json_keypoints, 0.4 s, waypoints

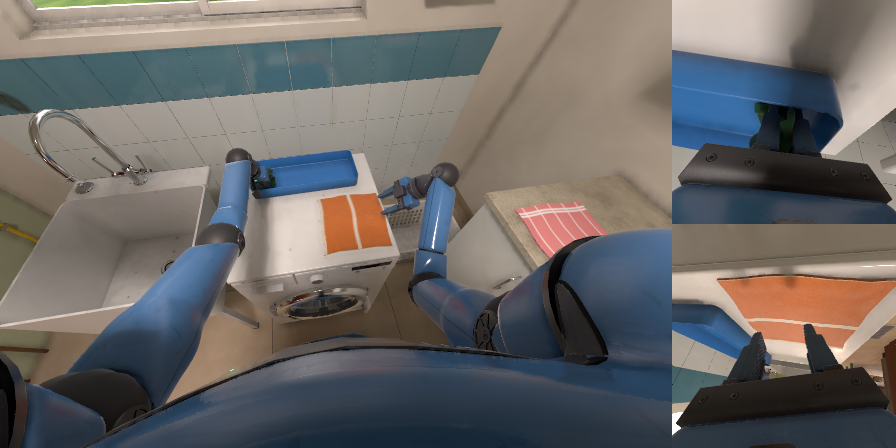R 555 -264 942, 26 56 -78, -96 4 -29, 52. L 783 170 881, 38 -12 -92, 9 99 -9, 16. Base. Camera 100 -11 1574, 53 -9 -84, -17 -99 0
{"right": {"points": [523.6, -331.5, 1036.2, 589.3, -265.5, 952.5, 520.9, -262.7, 931.5]}, "left": {"points": [737.8, 183.8, 991.5, 784.8, 187.5, 879.7, 781.5, 151.6, 883.0]}, "base": [0.0, 0.0, 0.000]}

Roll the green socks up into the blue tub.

{"right": {"points": [523.3, -331.9, 1036.2, 589.1, -265.8, 952.6, 520.7, -263.0, 931.6]}, "left": {"points": [734.3, 149.1, 986.6, 784.4, 185.4, 882.7, 781.9, 156.8, 875.7]}, "base": [0.2, -0.1, 0.000]}
